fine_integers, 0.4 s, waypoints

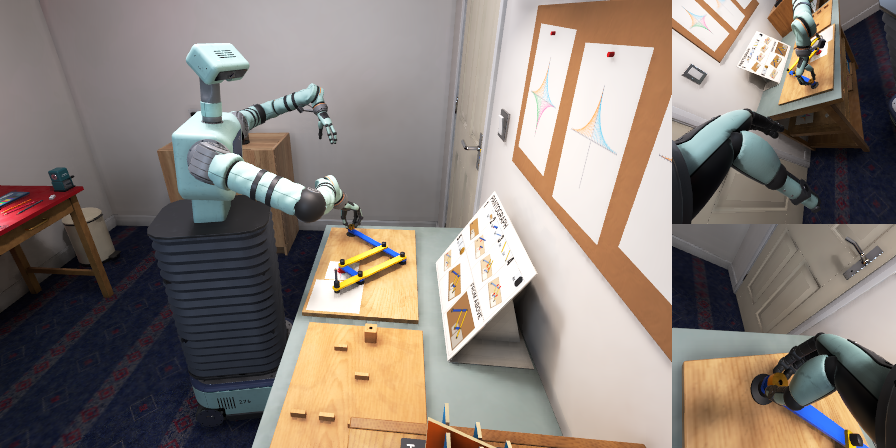R 476 -24 53, 0 0 -100, 91 41 0, 16, tips 13 24 104, 18 51 105, 4 54 105. L 420 370 273, 0 0 -100, -50 87 0, 81, tips 13 10 103, 18 -89 104, 3 -90 105. Base. Camera 344 -1304 734, 5 88 -46, 100 -8 -5
47566,-2425,5250,-17034,-26379,4,1595,1320,2363,10389,1785,5071,10504,374,5363,10453,42016,36985,27251,-8146,30325,33,8060,1277,1034,10331,1779,-8903,10426,345,-8953,10525,0,0,0

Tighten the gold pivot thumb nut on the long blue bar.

47701,-2624,5204,-20885,-23492,41,86,1314,3840,9921,1710,4168,10130,418,4962,10309,42029,36941,27257,-8146,30326,35,8060,1277,1030,10332,1780,-8899,10427,345,-8948,10526,-2,-1,-1
